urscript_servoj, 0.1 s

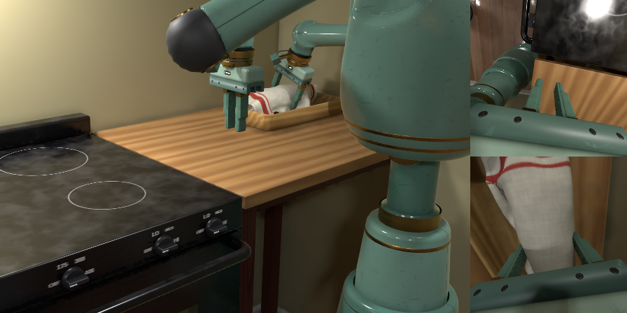R joints 39 33 -39 68 59 -79 -44, 568 -344 61, 37 -5 -93, 93 -7 37, 76. L joints 39 55 -63 131 96 -115 7, 294 224 142, 0 0 -100, 99 -15 0, 22. Torso joints 534. Base. Camera -465 1164 472, 60 -74 -31, -77 -63 2
servoj([0.6738, 0.5707, -0.6784, 1.1849, 1.0215, -1.3787, -0.7679]) # right
rq_move(78) # right
servoj([0.6858, 0.9578, -1.1047, 2.2840, 1.6715, -2.0141, 0.1292]) # left
rq_move(205) # left
set_torso([0.534])
set_base([0.000, 0.000, 0.0000])

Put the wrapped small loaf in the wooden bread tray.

servoj([0.6636, 0.5657, -0.6831, 1.1749, 0.9993, -1.3488, -0.7719]) # right
rq_move(81) # right
set_base([0.000, 0.000, -0.0002])
